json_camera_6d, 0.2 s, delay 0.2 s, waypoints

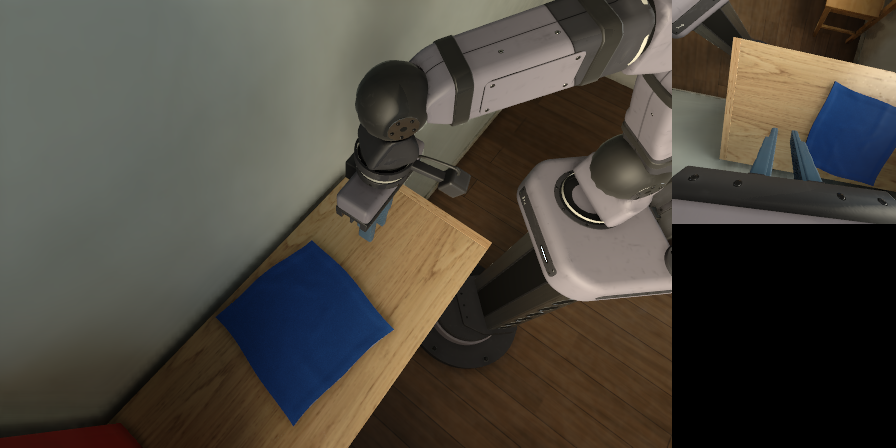R 60 2 581, 2 43 90, -60 73 -33, 24. Camera 1664, -2 -43 -90
{"arm": {"position": [0.060, 0.002, 0.581], "rotation": [0.801, 0.534, -0.272, -0.599, 0.730, -0.331], "gripper": 0.024}}

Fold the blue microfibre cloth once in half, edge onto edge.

{"arm": {"position": [0.049, 0.031, 0.581], "rotation": [0.703, 0.636, -0.318, -0.710, 0.643, -0.287], "gripper": 0.024}}
